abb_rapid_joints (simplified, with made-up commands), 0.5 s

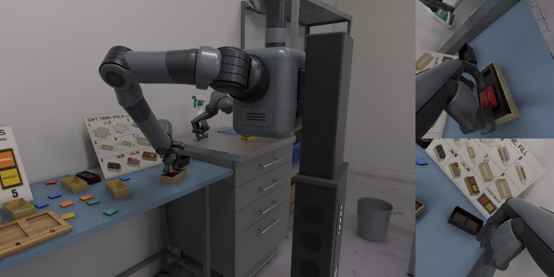R joints 21 82 -42 133 37 -57 61, 510 -239 950, 0 0 -100, 99 11 0, 0, tips 23 44 80, 23 47 124, 6 44 75, -13 40 67. L joints 89 46 -123 108 13 -15 68, 502 -6 846, 18 7 -98, -32 95 1, 18, tips 17 -22 108, 26 -70 109, 6 -44 68, -13 -41 60. Torso joints 688. Base. Camera -266 852 1229, 54 -81 -21, -83 -55 -2
T_ROB_R: MoveAbsJ [21.0,81.8,-42.2,133.0,37.2,-57.0,61.5], v10, fine, tool0;
T_ROB_R: g_MoveTo 0.0;
T_ROB_R: Set_thumb [23.3,43.8,80.5];
T_ROB_R: Set_index [23.5,46.9,123.7];
T_ROB_R: Set_middle [5.6,43.9,75.3];
T_ROB_R: Set_ring [-13.1,40.4,66.8];
T_ROB_L: MoveAbsJ [88.5,46.1,-123.2,107.6,12.8,-15.3,67.7], v10, fine, tool0;
T_ROB_L: g_MoveTo 18.3;
T_ROB_L: Set_thumb [17.2,-22.0,107.8];
T_ROB_L: Set_index [26.0,-69.7,109.3];
T_ROB_L: Set_middle [5.6,-44.1,67.8];
T_ROB_L: Set_ring [-13.3,-41.2,60.3];
Set_torso [687.9];
Set_base [0.0,0.0,0.0];

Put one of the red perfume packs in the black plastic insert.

T_ROB_R: Set_thumb [23.3,44.0,80.2];
T_ROB_R: Set_index [23.5,46.3,123.8];
T_ROB_R: Set_middle [5.6,43.9,75.2];
T_ROB_R: Set_ring [-13.0,40.4,66.7];
T_ROB_L: MoveAbsJ [87.9,45.9,-122.9,107.2,12.5,-15.4,67.6], v10, fine, tool0;
T_ROB_L: g_MoveTo 14.8;
T_ROB_L: Set_thumb [17.7,-24.0,106.8];
T_ROB_L: Set_index [26.0,-66.6,108.2];
T_ROB_L: Set_middle [5.6,-44.1,67.5];
T_ROB_L: Set_ring [-13.5,-41.1,60.4];
